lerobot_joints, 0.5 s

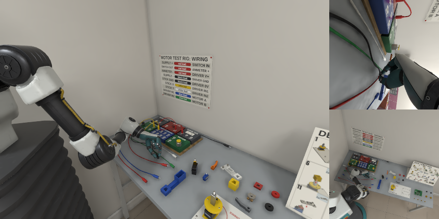R joints -4 20 77 -31 -103 55, 205 -508 31, -73 -18 -66, 24 -97 0, 1, tips 16 35 124, 16 56 125, 6 45 63, -10 43 56, -22 41 51. Torso joints 452. Base. Camera -459 -511 580, 91 -7 -41, -11 -99 -7
{"j1.pos": -3.5, "j2.pos": 20.5, "j3.pos": 77.1, "j4.pos": -30.6, "j5.pos": -103.0, "j6.pos": 55.5, "grip.pos": 1, "thumb_x.pos": 15.7, "thumb_y.pos": 35.2, "thumb_z.pos": 124.0, "index_x.pos": 16.4, "index_y.pos": 56.4, "index_z.pos": 125.1, "middle_x.pos": 6.4, "middle_y.pos": 45.1, "middle_z.pos": 62.7, "ring_x.pos": -9.9, "ring_y.pos": 42.9, "ring_z.pos": 56.2, "little_x.pos": -21.8, "little_y.pos": 41.5, "little_z.pos": 51.0, "t1.pos": 452.0, "forward.pos": 0.0, "left.pos": 0.0, "turn_left.pos": 0.0}

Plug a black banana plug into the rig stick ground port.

{"j1.pos": -3.7, "j2.pos": 20.7, "j3.pos": 77.7, "j4.pos": -30.4, "j5.pos": -103.5, "j6.pos": 55.2, "grip.pos": 0, "thumb_x.pos": 16.3, "thumb_y.pos": 44.0, "thumb_z.pos": 121.2, "index_x.pos": 17.5, "index_y.pos": 47.4, "index_z.pos": 122.2, "middle_x.pos": 6.4, "middle_y.pos": 45.1, "middle_z.pos": 62.6, "ring_x.pos": -10.0, "ring_y.pos": 43.2, "ring_z.pos": 56.1, "little_x.pos": -21.4, "little_y.pos": 41.4, "little_z.pos": 51.0, "t1.pos": 452.0, "forward.pos": 0.1, "left.pos": 0.0, "turn_left.pos": 0.0}
